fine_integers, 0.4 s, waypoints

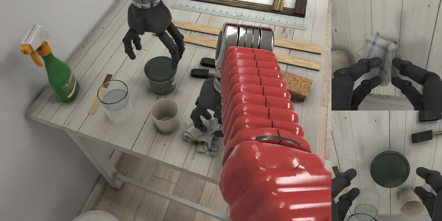R 727 -217 123, 0 0 -100, -100 0 0, 97, tips 18 -57 147, 18 56 147, -18 57 147, -18 -57 147. L 541 -106 58, 11 0 -99, -99 0 -11, 16, tips 18 16 147, 18 -16 147, -18 -16 147, -18 16 147. Camera 495 198 561, 27 -50 -82, -93 -37 -8
72743,-21673,12304,22203,-22175,-5,9704,1836,-5684,14709,1842,5621,14703,-1842,5702,14701,-1842,-5692,14696,54058,-10616,5842,-21643,21617,-1179,1596,1826,1560,14693,1842,-1636,14688,-1842,-1606,14705,-1842,1593,14729

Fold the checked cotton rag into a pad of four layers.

72756,-21684,12301,22203,-22178,0,9748,1837,-5700,14706,1842,5657,14698,-1842,5739,14695,-1842,-5726,14691,52222,-10393,5780,-20956,20937,-2525,1005,1826,1348,14691,1842,-1313,14687,-1842,-1261,14702,-1842,1315,14731
